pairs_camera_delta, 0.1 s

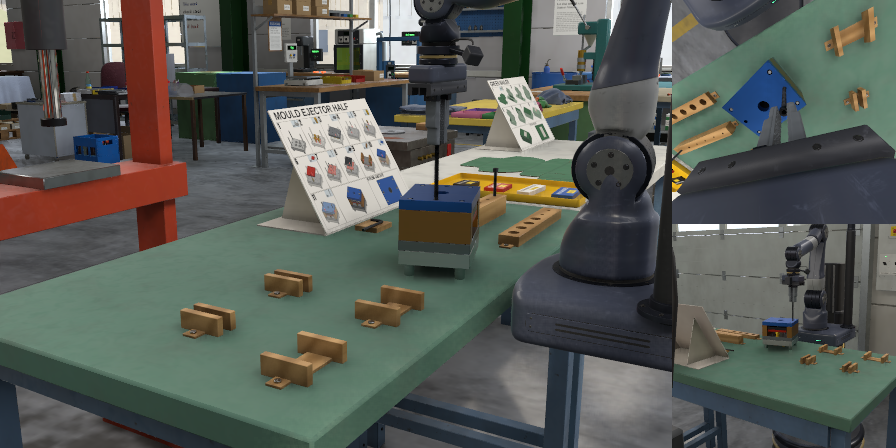R 172 -148 1264, 2 97 25, -65 20 -73, 12. Base. Camera 1252, -1 -97 -23

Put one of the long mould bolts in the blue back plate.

position x=+1 y=+3 z=+1 grip=-12
